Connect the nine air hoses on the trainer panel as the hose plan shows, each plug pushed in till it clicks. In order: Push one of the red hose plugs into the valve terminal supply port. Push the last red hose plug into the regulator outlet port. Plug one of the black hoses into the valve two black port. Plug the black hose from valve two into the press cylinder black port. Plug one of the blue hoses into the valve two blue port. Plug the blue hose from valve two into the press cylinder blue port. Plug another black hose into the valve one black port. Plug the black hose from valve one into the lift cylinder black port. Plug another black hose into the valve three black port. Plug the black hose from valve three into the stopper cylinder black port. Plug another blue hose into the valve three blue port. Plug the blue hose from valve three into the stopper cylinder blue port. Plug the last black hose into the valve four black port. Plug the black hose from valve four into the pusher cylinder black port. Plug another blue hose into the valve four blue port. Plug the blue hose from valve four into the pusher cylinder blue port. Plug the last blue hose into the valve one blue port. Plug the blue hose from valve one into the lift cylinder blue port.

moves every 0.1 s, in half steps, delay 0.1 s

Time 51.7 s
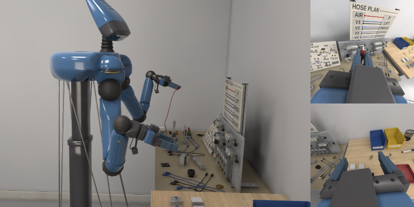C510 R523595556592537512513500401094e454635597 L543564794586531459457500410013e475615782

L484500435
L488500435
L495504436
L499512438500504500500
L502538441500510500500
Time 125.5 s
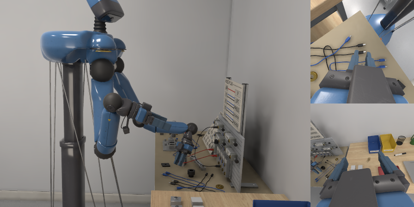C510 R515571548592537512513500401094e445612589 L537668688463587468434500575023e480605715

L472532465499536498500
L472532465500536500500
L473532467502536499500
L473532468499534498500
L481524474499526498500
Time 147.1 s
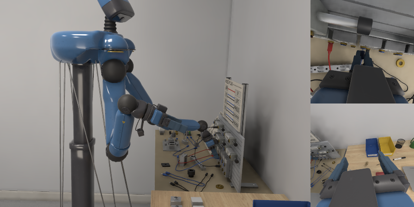C510 R529571541592537512513500401094e460612582 L606668731546589500500500400013e501601719

L527494500
L530494501
L530494501
hold
hold
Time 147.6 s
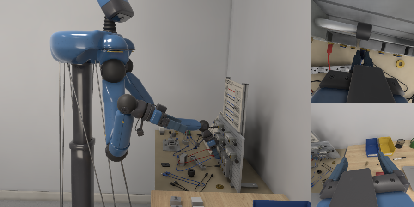C510 R529571541592537512513500401094e460612582 L607668731545589500500500400013e504600720

hold
L516494501
L507496501
L500496500
L496498500
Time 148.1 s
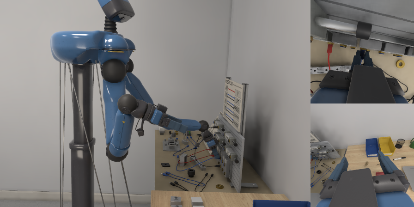C510 R530571541592537512513500401094e460612582 L607668731547588500500500400013e502601719

hold
L496498500
hold
hold
L497498499
L500498500501500502510
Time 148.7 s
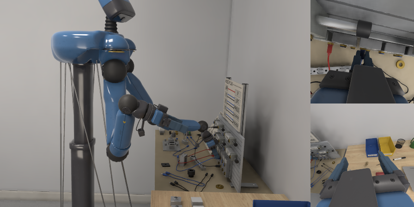C510 R530571541592537512513500401094e460612582 L607668731548588500500500400013e501602719

L500498500501500502505
hold
hold
hold
hold
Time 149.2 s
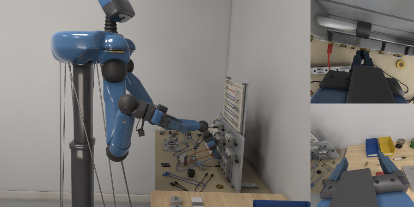C510 R530571541592537512513500401094e460612582 L607668731547588500500500400013e501601719

hold
hold
hold
hold
L496480500
L487460500
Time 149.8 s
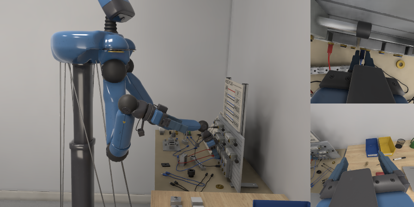C510 R530571541592537512513500401094e460612582 L607668731547588500500500400018e502601719

L471442501
L456426501
L449418500499500498500
L445414502498500496500
L442416508500496496500
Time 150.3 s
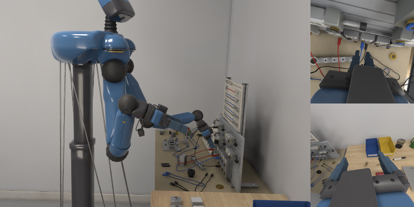C510 R530571541592537512513500401094e460612582 L597649731548588500500500400018e491607718

L438428519500492496505
L434460539500480496500
L430494557501470497500
L429518568499466498500
L432528571499466498500
